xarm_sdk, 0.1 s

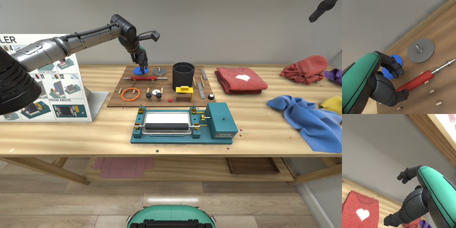R 572 -326 352, 50 -9 -86, 85 -15 50, 86, tips 15 -4 125, 24 97 126, 6 97 126, -10 40 66, -21 39 59. L 763 143 76, -1 0 -100, -100 0 1, 32, tips 15 -23 124, 24 -70 125, 6 -70 125, -10 -40 66, -21 -39 60. Base. Head 0 34. Camera 201 0 374, 65 0 -76, 0 -100 0
right.set_servo_cartesian([571.7, -326.1, 352.0, 149.8, 0.1, 80.3])
right.set_gripper_position(762)
right.move_thumb(15.3, -3.8, 124.6)
right.move_index(23.9, 97.3, 125.6)
right.move_middle(6.5, 97.4, 125.6)
right.move_ring(-9.6, 40.1, 65.9)
right.move_little(-21.5, 38.9, 59.2)
left.set_servo_cartesian([762.7, 142.8, 75.5, 179.3, 0.3, -89.8])
left.set_gripper_position(282)
left.move_thumb(15.5, -23.3, 124.1)
left.move_index(24.0, -70.4, 125.3)
left.move_middle(6.3, -69.8, 124.7)
left.move_ring(-10.3, -39.9, 66.0)
left.move_little(-21.3, -38.6, 60.0)
base.move(0.0, 0.0, 0.0)
head.move(0.1, 34.4)

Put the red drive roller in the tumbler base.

right.set_servo_cartesian([571.1, -325.9, 352.4, 149.8, 0.1, 80.3])
right.set_gripper_position(765)
right.move_thumb(15.3, -4.1, 124.9)
right.move_middle(6.5, 97.2, 125.6)
right.move_ring(-9.7, 40.4, 65.7)
right.move_little(-20.7, 38.9, 58.6)
left.set_servo_cartesian([763.8, 142.2, 68.7, 179.9, 0.1, -89.5])
left.move_thumb(15.6, -23.1, 124.1)
left.move_index(23.9, -69.7, 125.2)
left.move_ring(-10.4, -40.2, 65.5)
left.move_little(-21.3, -39.1, 59.5)
